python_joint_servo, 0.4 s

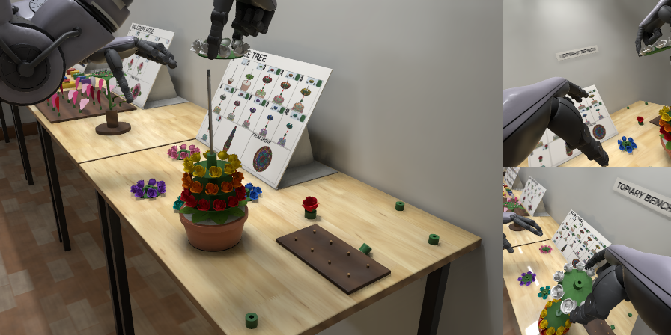R joints 18 -3 116 26 -105 -11, 493 -156 355, -15 22 -96, 87 50 -2, 54, tips 14 0 125, 25 93 126, 5 45 63, -12 43 55, -28 40 51. L joints -15 -7 117 43 -41 -30, 461 115 256, 45 -49 -75, -82 11 -56, 96, tips 15 12 123, 26 -105 124, 5 -106 125, -16 -106 122, -40 -102 103. Torso joints 587. Base. Camera 100 -815 468, 51 77 -39, 83 -55 0
right.servo_j([0.318, -0.061, 2.020, 0.452, -1.839, -0.191])
right.gripper.move(0.054)
right.move_thumb(0.014, 0.000, 0.125)
right.move_index(0.025, 0.093, 0.126)
right.move_middle(0.005, 0.045, 0.063)
right.move_ring(-0.012, 0.043, 0.055)
right.move_little(-0.028, 0.040, 0.051)
left.servo_j([-0.268, -0.125, 2.047, 0.756, -0.717, -0.521])
left.gripper.move(0.096)
left.move_thumb(0.015, 0.012, 0.123)
left.move_index(0.026, -0.105, 0.124)
left.move_middle(0.005, -0.106, 0.125)
left.move_ring(-0.016, -0.106, 0.122)
left.move_little(-0.040, -0.102, 0.103)
torso.move(0.587)
base.move(0.000, 0.000, 0.000)

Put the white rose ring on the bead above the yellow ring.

right.servo_j([0.320, -0.060, 2.017, 0.453, -1.838, -0.190])
right.gripper.move(0.040)
right.move_thumb(0.016, 0.009, 0.126)
right.move_index(0.024, 0.085, 0.126)
right.move_little(-0.027, 0.040, 0.051)
left.servo_j([-0.265, -0.124, 2.045, 0.756, -0.717, -0.520])
base.move(-0.025, 0.005, 0.002)
